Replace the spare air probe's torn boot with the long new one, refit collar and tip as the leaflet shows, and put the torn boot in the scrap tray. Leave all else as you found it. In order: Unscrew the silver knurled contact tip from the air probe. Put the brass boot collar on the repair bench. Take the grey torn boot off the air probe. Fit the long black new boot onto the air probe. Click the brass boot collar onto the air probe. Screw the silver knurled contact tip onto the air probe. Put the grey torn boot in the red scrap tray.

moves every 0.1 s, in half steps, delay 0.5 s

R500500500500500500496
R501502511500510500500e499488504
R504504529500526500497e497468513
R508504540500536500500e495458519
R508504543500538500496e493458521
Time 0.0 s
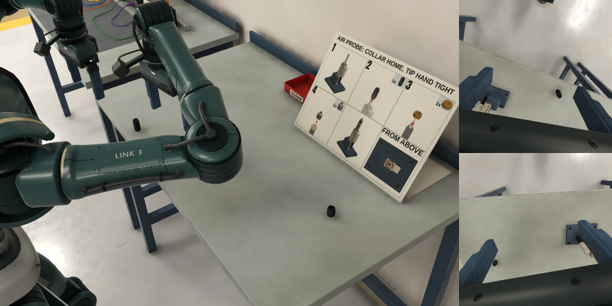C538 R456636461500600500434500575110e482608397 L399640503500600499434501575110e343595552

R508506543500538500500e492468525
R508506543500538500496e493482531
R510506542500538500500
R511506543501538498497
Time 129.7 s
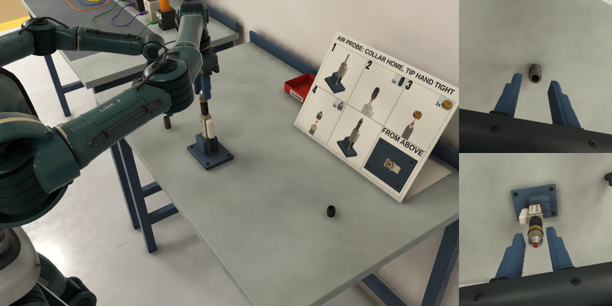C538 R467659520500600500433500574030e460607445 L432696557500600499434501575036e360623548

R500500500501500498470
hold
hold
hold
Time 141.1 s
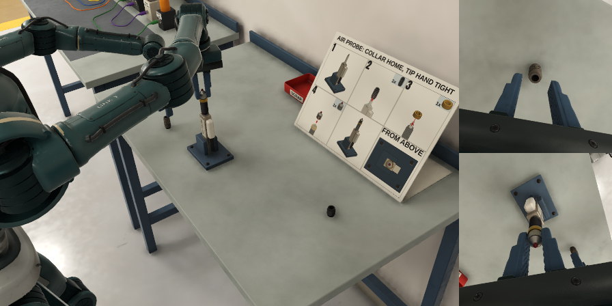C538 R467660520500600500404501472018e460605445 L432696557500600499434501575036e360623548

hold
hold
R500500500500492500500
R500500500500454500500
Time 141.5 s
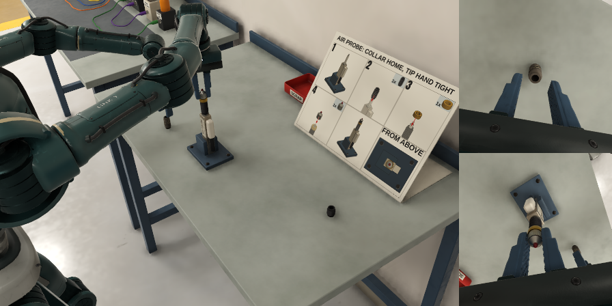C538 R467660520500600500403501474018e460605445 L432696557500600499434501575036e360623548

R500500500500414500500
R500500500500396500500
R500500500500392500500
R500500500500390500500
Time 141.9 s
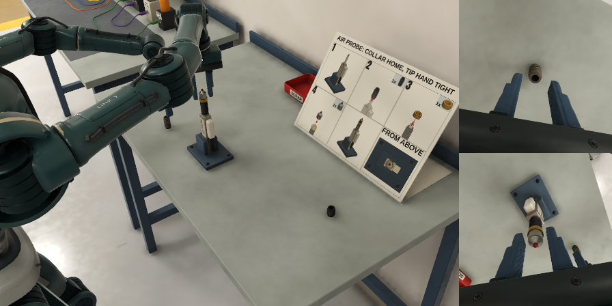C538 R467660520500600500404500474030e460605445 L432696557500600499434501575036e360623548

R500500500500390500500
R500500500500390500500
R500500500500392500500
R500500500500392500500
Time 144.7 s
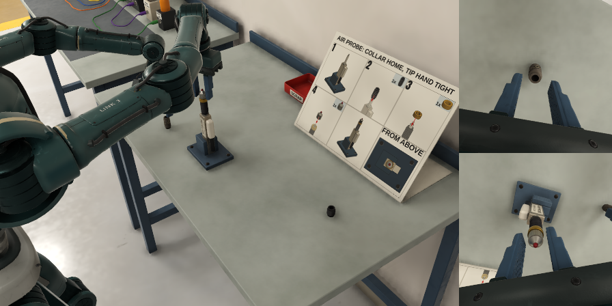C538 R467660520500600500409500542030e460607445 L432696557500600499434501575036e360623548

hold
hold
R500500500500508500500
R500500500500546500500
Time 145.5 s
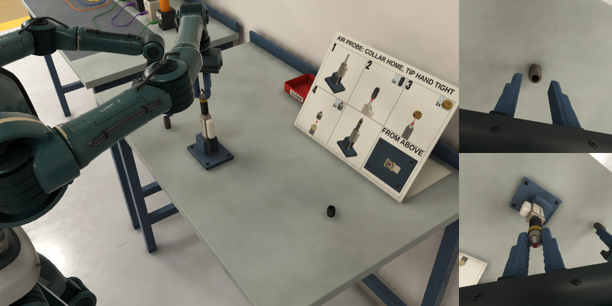C538 R467660520500600500403500525018e460607445 L432696557500600499434501575036e360623548

R500500500500610500500
R500500500500610500500
R500500500500602500500
R500500500500564500500
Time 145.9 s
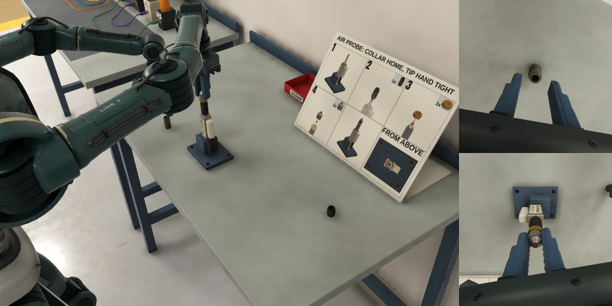C538 R467660520500600500437500578018e460607445 L432696557500600499434501575036e360623548

hold
hold
hold
R500500500500524500500
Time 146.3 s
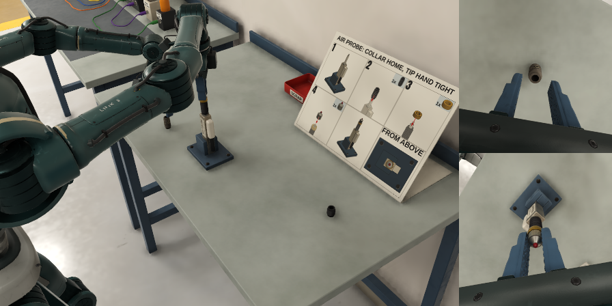C538 R467660520500600500515500599018e460607445 L432696557500600499434501575036e360623548

R500500500500546500500
R500500500500554500500
R500500500500556500500
R500500500500556500500
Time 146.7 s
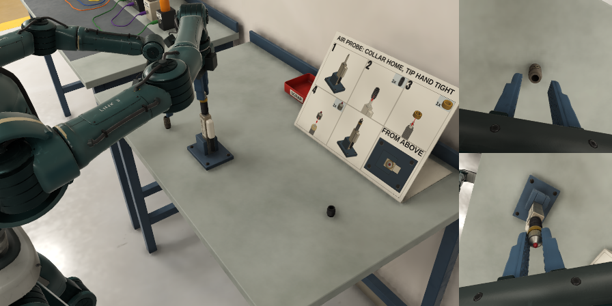C538 R467660520500600500532500595018e460607445 L432696557500600499434501575036e360623548

R500500500500552500500
R500500500500534500500
hold
hold
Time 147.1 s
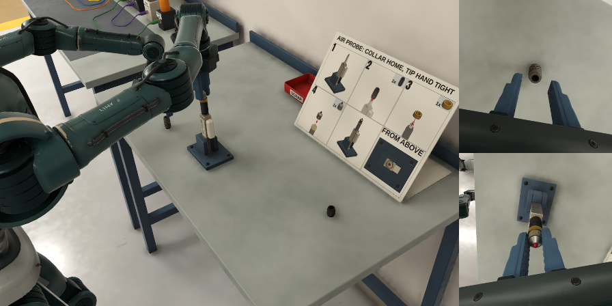C538 R467660520500600500561500579018e460607445 L432696557500600499434501575036e360623548

R500500500500508500500
R500500500500516500500
R500500500500520500500
R500500500500518500500
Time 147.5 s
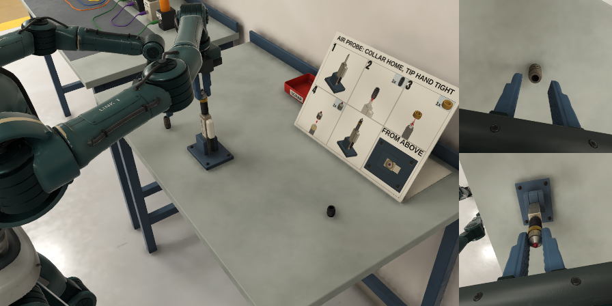C538 R467660521500600500582500558018e460607446 L432696557500600499434501575036e360623548

R500500500500512500500
hold
hold
hold
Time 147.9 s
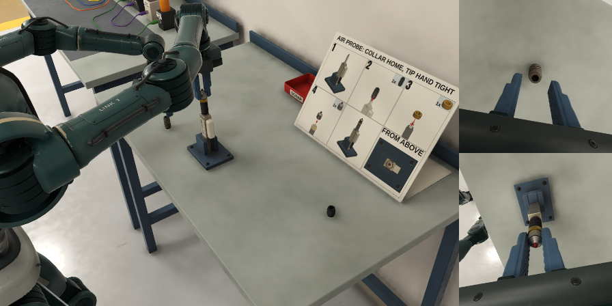C538 R467660521500600500586500552018e460607446 L432696557500600499434501575036e360623548

R500498500
hold
R500496500
hold
hold
R500498500
R500500500500502500519
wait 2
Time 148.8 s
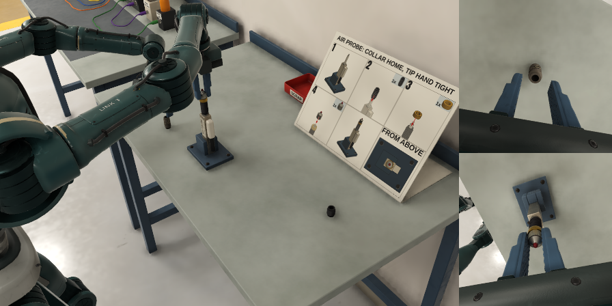C538 R467660521500600500589500546018e460607446 L432696557500600499434501575036e360623548

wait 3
R500498500500500500503
R500484500
R498468499500500500504
R498460499
R500460500
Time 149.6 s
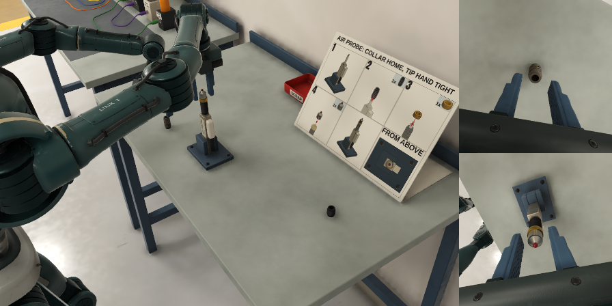C538 R467660521500600500589500545037e460607446 L432696557500600499434501575036e360623548

R500476500
hold
R502500501
hold
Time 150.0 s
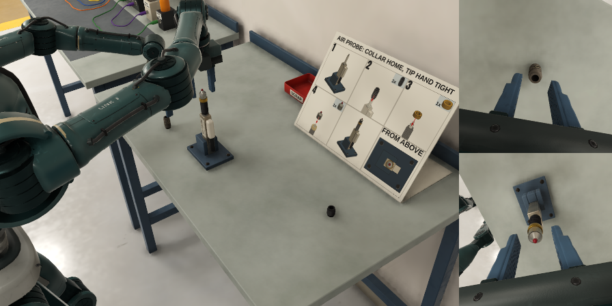C538 R467656520500600500589500545044e460605446 L432696557500600499434501575036e360623548

hold
R505494488500500500503
R510490475500500500506
R513486462
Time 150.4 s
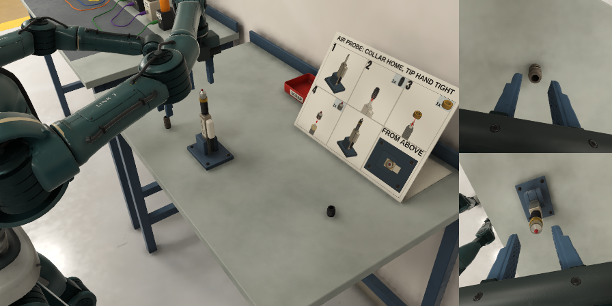C538 R467651520500600500589500545044e459602446 L432696557500600499434501575036e360623548

R515486453
R519490443
R522494433499500502505
R523496418
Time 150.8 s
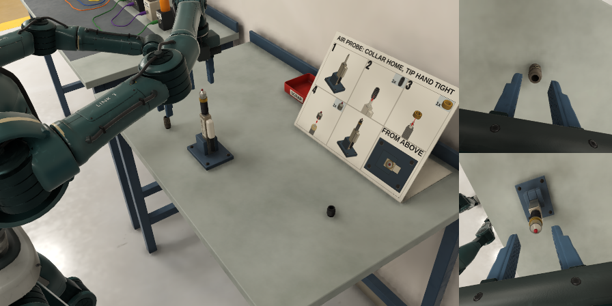C538 R467650520500600500589500545047e460602445 L432696557500600499434501575036e360623548

R525496407500500500503
R526498397
R527498392499500502503e532496392
R527498395
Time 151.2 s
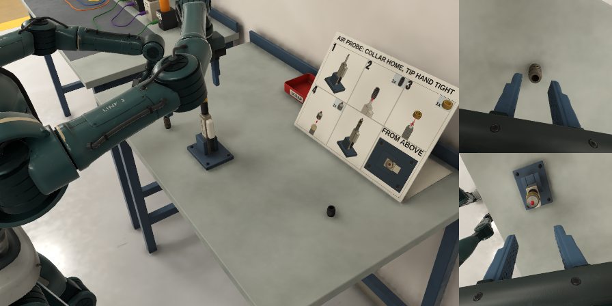C538 R471648510500600500589500545050e468601435 L432696557500600499434501575036e360623548

R526498402
R523498413
R520498426500500500505
R513500446
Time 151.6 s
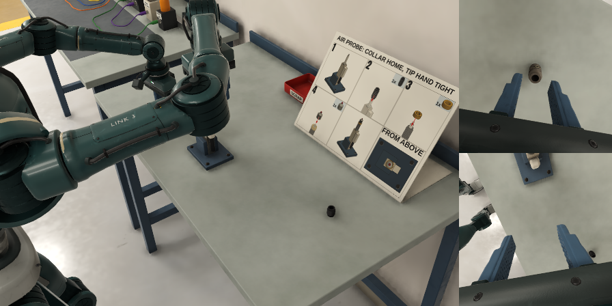C538 R476647490500600500589500545058e478601415 L432696557500600499434501575036e360623548

R508500465
R504500483
hold
hold
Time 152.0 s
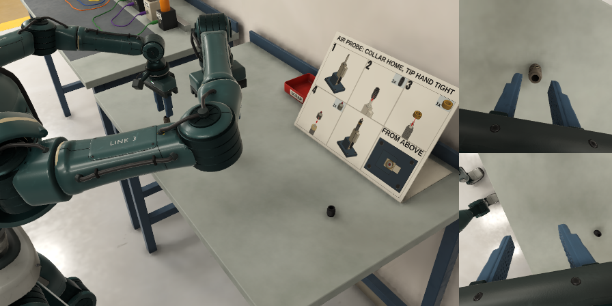C538 R482647468500600500589500545061e482601393 L432696557500600499434501575036e360623548

hold
L498506499
L498512499500500500497
L500520500
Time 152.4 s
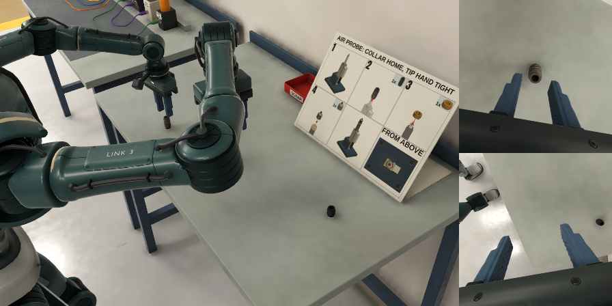C538 R484646460500600500589500545066e482602385 L432696557500600499434501575036e360623548

L501526498
L500528500
L499528502
L500522500
L500516500
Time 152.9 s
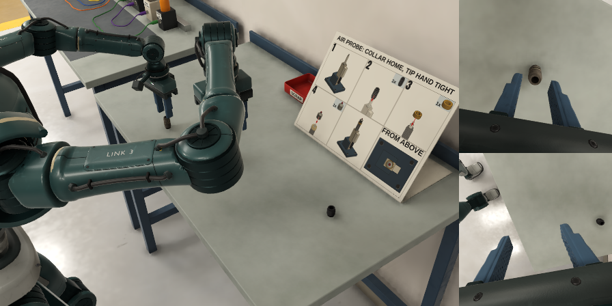C538 R484646460500600500589500545066e482602385 L432697557500600499434501575035e360623547

L500508500
hold
hold
L500498500500500500466
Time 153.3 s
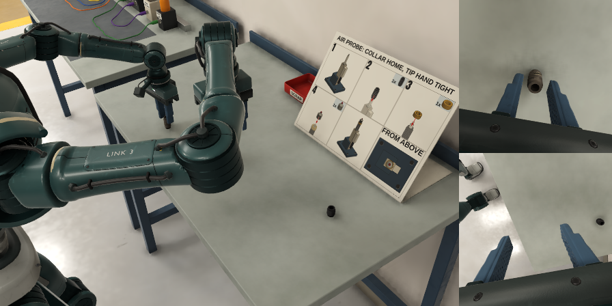C538 R484646460500600500589500545066e482602385 L432703557500600499434501575033e361626546

hold
L500500500
hold
hold
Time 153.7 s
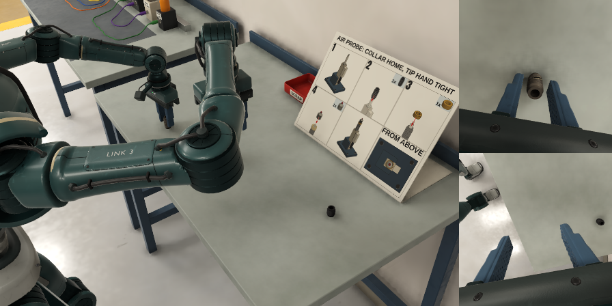C538 R484646460500600500589500545066e482602385 L432705557500600499434501575033e362628546

hold
L500490500
L502480501
L504470501
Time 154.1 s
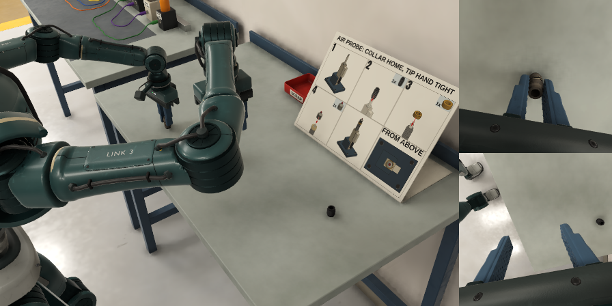C538 R484646460500600500589500545066e482602385 L432705557500600499434501575018e361628546

L506466502501500498500
L516468508508502491500
L530472517514506483500e492482506
L546474523517508480500e504482501
L561470527517506480500e516488493
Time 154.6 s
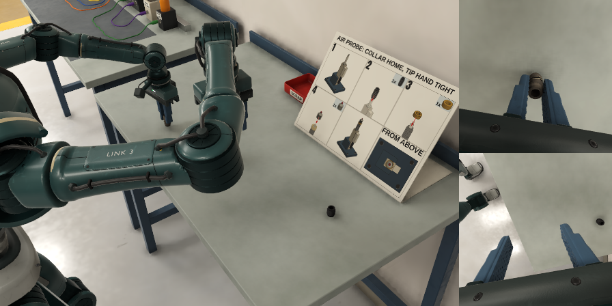C538 R484646460500600500589500545066e482602385 L432702557500600499434501575018e361627546

L572470529515506479500e529492487
L578472531516508477500
L580474532518508478500
L580474532516506477500
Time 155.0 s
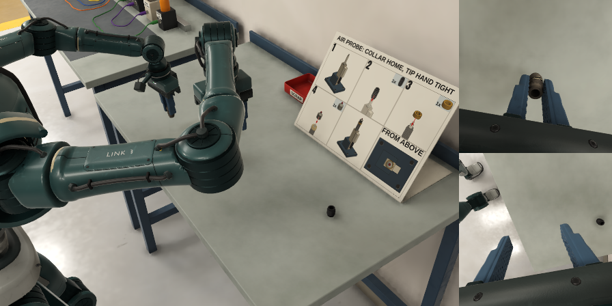C538 R484647460500600500589500545066e482602385 L437695560508599506436501577018e360623548

L574476530516506477500
L565480525516506477500
L549486520515508476500
L533490514513508477500
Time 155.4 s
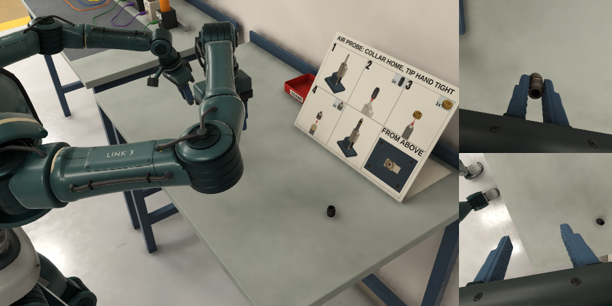C538 R484647460500600500589500545066e482602385 L453689566525595517441501581018e366621545

L515496507509504486500
L504500501
hold
hold
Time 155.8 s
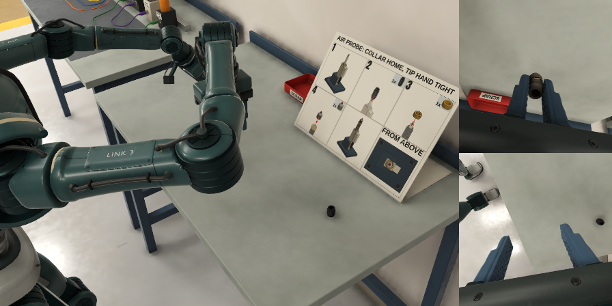C538 R484646460500600500589500545066e482602385 L468684572541587526445501584018e374622540

hold
L497500500
L496500502500498500500 B501500498
L492500504e498492506 B501500497
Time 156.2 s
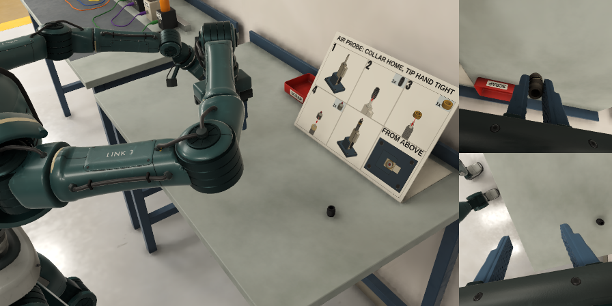C538 R484646460500600500589500545066e482602385 L471683574549582529447501585018e373624541

L491500505 B501501496
L488500505500498500500 B501501495
L484500507 B502501493
L481500508500496500500 B503501492
L480500509 B503501491
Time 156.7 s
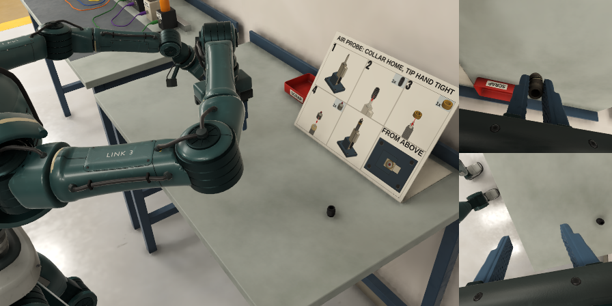C538 R484646459500600500589500545066e482602385 L471683574549582529447501585018e373624541

L475500511500496500500 B503501490
L473498511500494500500 B503501489
L471500510 B504501488
L469500513500496500500 B504502487
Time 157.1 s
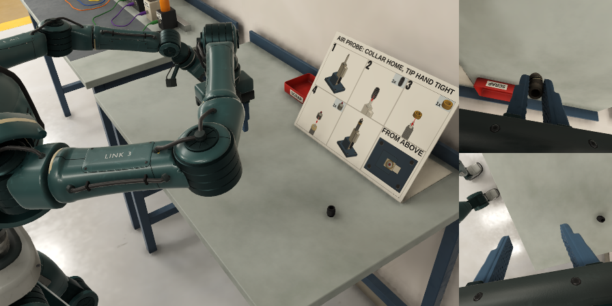C538 R485646458500600500590500543066e481602383 L471683574549582529447501585018e372622543

L466500516500494500500 B505502486
L463500516500494500500 B505502485
L462500515499494502500 B505502484
L459502515499492502500e466492516 B505502483
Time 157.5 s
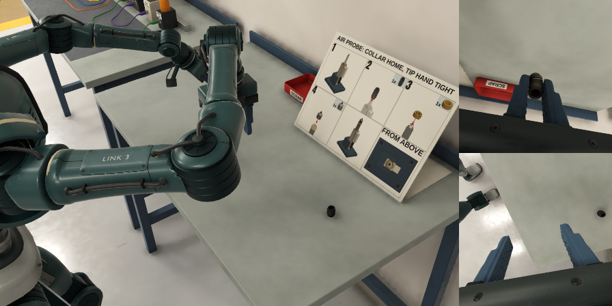C538 R487646455500600500591500540066e481602381 L471683574549582530447501585018e372622547

L458500517500492500500e465490518 B506502482
L456500518500492500500e465492518 B506502481
L453500519500492500500e459492518 B506502481
L449500520500492500500 B506502480
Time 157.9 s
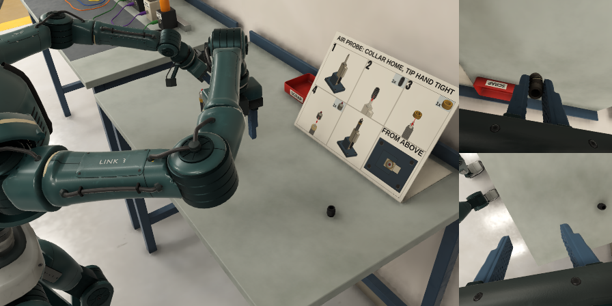C538 R489646451500600500593500536066e480602378 L471683574549582529447501585018e371621552

L449500520500492500500 B506503479
L449502520500492500500 B507503479
L448500522500492500500 B507503478
L445500522499490502500 B507503477
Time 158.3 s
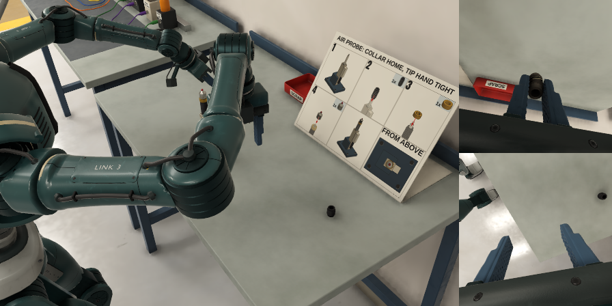C538 R492647446500600500595500531066e478602373 L471683574549582530447501585018e372620558

R500500500 L444500521499490502500 B507503477
L444500521500490500500 B508502477
L444500524500490500500 B508502476
L444502524500490500500 B508503476
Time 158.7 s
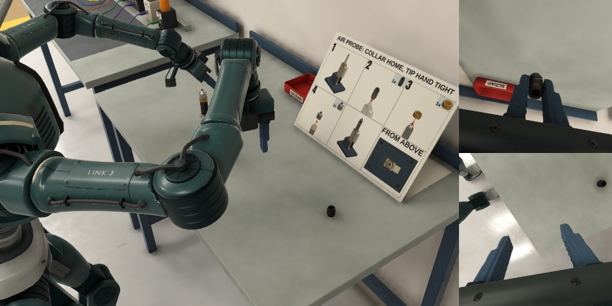C538 R494646441500600500597500525066e476602369 L470683574549582530447501585018e372618563

L441502524500490500500 B507503476
L440500523500490500500e451492509 B507503476
L440500523500490500500e448488509 B508503475
L441500524500490500500 B508503475
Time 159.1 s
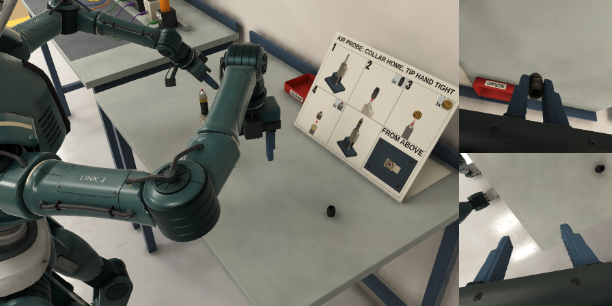C538 R497646434500600500598500518066e474602363 L470683574549582529447501585018e372618569

L441502524499490502500 B508503475
L441498524500490500500 B508503475
L440500523502490501500 B508503476
L442502523502490501500 B507503476
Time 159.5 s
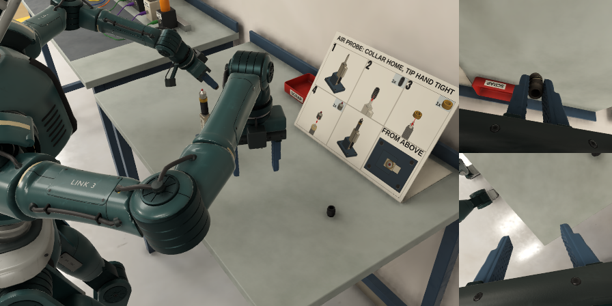C538 R499646427500600500599500511066e470602358 L470683574549582530447501584018e373617573

L442502523500490500500 B507503476
L442500523500490500500 B508503476
L442500523500490500500 B508503476
L445500522499492502500 B507502477
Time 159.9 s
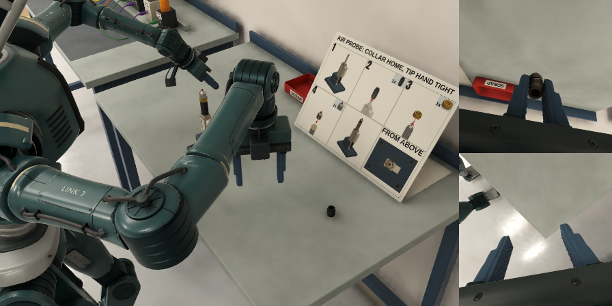C538 R500646419500600500600500503066e467602353 L470683575549582530447501585018e375616577

L447500521499492502500 B507502477
L447500521500490500500 B507503478
L448500522500490500500 B507503478
L449502520500492500500 B507502479
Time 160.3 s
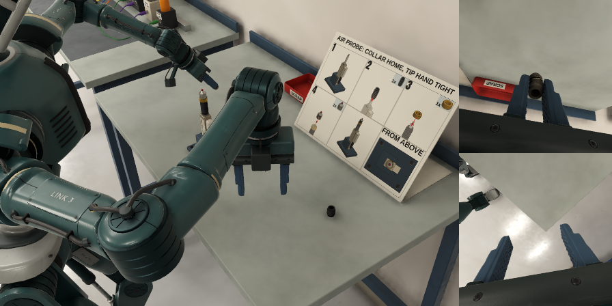C538 R501646412500600500600500496066e463602348 L470683575549582530446501584018e376615580

L452500517500492500500 B506502480
L452500517500492500500 B506503481
L455500520500492500500 B506503481
L456502518500494500500 B506502482
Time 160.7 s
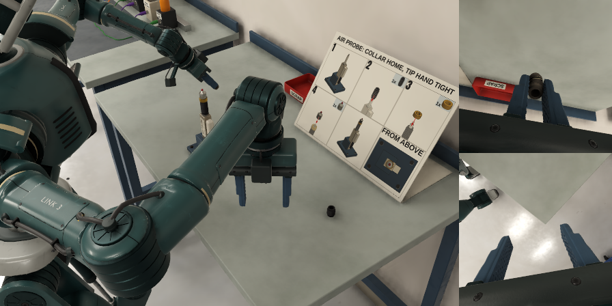C538 R501647405500600500599500489066e459602344 L470683575548582530446501584018e377614582

L459500515502494501500 B505502483
L461498512500494500500e461498494 B505502484
L464500515500492500500 B505502484
L467502514500494500500 B505501485
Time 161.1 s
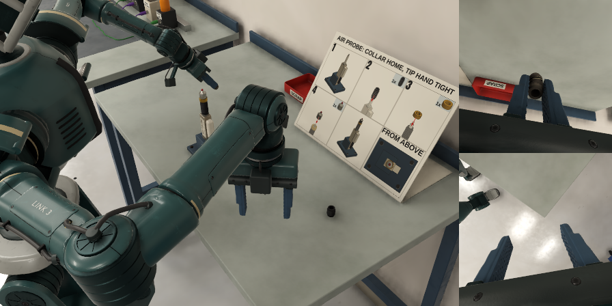C538 R501646398500600500598500483066e455602341 L470683575549582530446501584018e378612582

L469502513500494500500 B504501487
L470500511 B504502488
L471500513500496500500 B504502489
L475500511499496502500 B503501490
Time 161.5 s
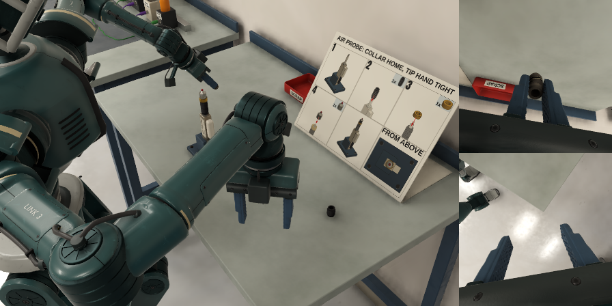C538 R501647393500600500597500477066e451602338 L470683574549582530447501585018e378610582

L478500508500496500500 B503501491
L482498506500496500500 B502501492
L484500507 B502501493
L486500507500498500500 B502501494
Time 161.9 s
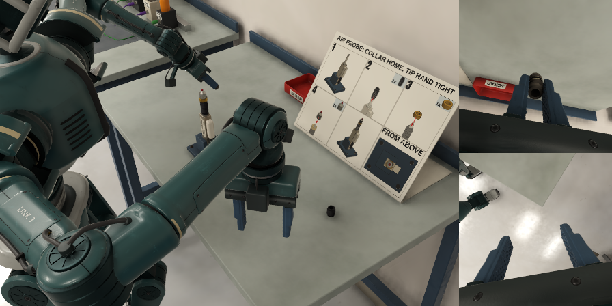C538 R500646389500600500596500473066e449602336 L470683575549582530447501585018e379609581

L489500504 B502500495
L493500502 B501500497
L496500502500498500500 B500500498
hold
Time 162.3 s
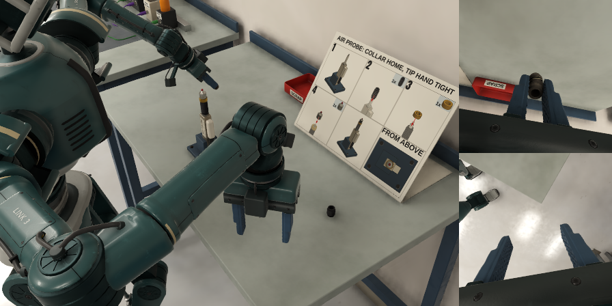C538 R500646387500600500596500471066e447602334 L470683574548582530446501584018e379607581

hold
hold
L509500502
L520500504500502500500
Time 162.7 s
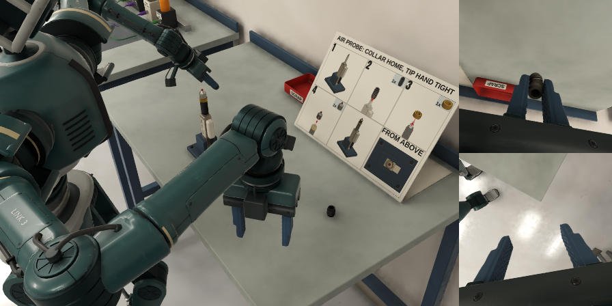C538 R500647385500600500595500470066e446602334 L470683574549582530447501585018e379607580

L538502508
L552504512
L567504516
L578504518
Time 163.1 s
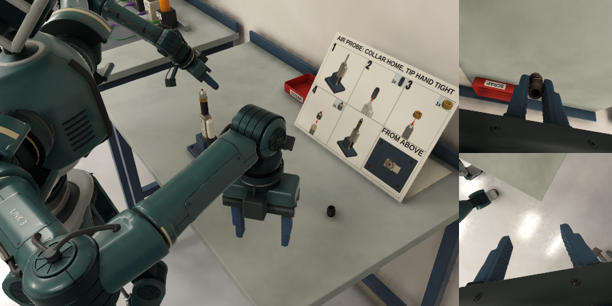C538 R500646385500600500595500470066e445602334 L470683574548582530446501584018e379607580

L586506519
L593506520
L597506521
L600504520
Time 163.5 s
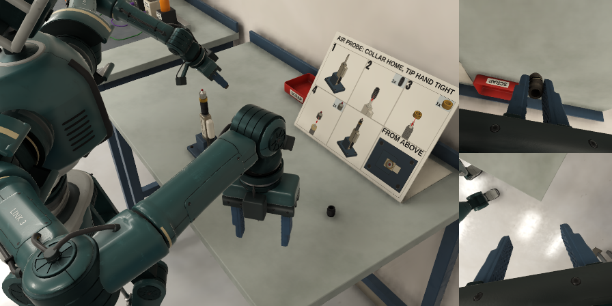C538 R500646385500600500595500470066e445602334 L480684577549582529447501585018e386608582

L599506522
L596508522
L587508520
L577508520e569506476
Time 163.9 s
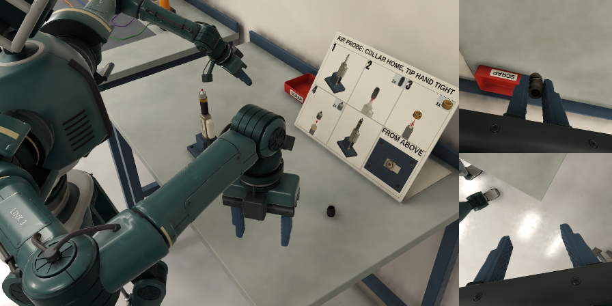C538 R500646385500600500595500470066e445602334 L499685581548582529447501585018e403612583

L564508519
L554506519
L543516517
L536522517
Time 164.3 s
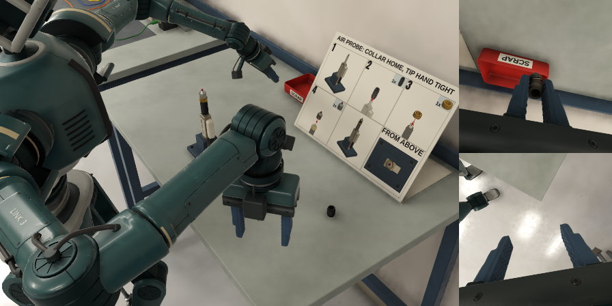C538 R500646385500600500595500470066e445602334 L521687586548583529447501585018e422616581

L533528514
L528532513
L521528509
L513518506
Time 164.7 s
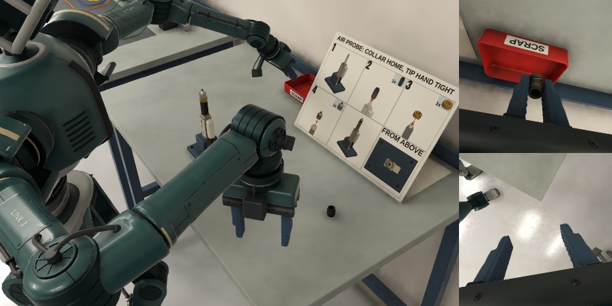C538 R500646385500600500595500470066e445602334 L534689590549582529447501585018e436618575

L507508504
hold
hold
hold
